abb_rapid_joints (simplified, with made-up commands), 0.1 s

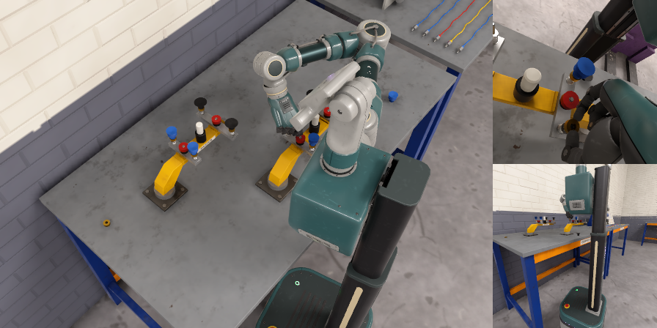R joints 83 79 -78 134 121 -99 -91, 270 -235 1004, 11 -12 -99, -86 49 -16, 6, tips 17 32 107, 19 61 107, 7 45 63, -10 43 56, -22 42 51. Torso joints 691. Base. Camera -88 646 2155, 29 -50 -82, -88 -48 -2
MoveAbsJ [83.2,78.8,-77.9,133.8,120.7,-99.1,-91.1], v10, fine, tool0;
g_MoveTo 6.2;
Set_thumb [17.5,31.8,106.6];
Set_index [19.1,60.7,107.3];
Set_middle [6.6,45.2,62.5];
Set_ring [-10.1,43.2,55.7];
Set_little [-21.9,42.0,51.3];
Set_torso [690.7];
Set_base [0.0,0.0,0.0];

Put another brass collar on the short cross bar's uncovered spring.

MoveAbsJ [83.2,78.9,-78.0,133.9,120.7,-99.1,-91.0], v10, fine, tool0;
g_MoveTo 0.0;
Set_thumb [17.9,36.0,103.8];
Set_index [20.0,54.0,103.8];
Set_middle [6.6,44.4,63.1];
Set_ring [-10.4,42.6,55.9];
Set_little [-21.2,41.1,52.1];
Set_base [0.1,0.1,0.0];
